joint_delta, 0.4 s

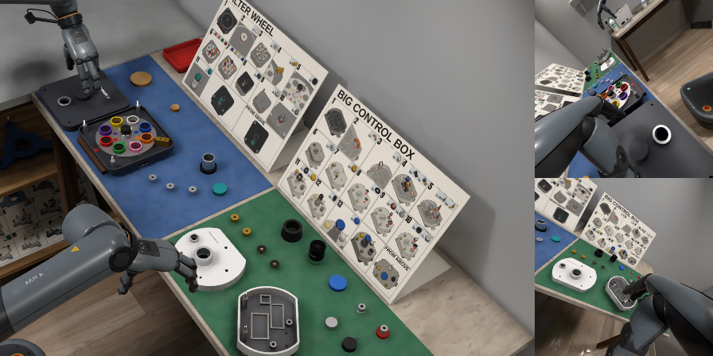R joints 72 121 -59 120 -78 59 -156, 465 -317 1073, 0 0 -100, 100 0 0, 96, tips 17 -13 122, 29 106 123, 6 107 125, -18 107 121. L joints 54 108 -62 94 144 -72 -81, 462 469 944, 0 0 -100, -30 95 0, 96, tips 16 13 122, 29 -102 125, 6 -107 125, -13 -40 66. Torso joints 580. Base. Camera 291 -1117 2180, 30 64 -71, 93 -35 8

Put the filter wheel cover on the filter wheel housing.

R501500501499501502499500 L260491755491493490512500t500499500i500496498m500500500r500500500 T499 B500500500
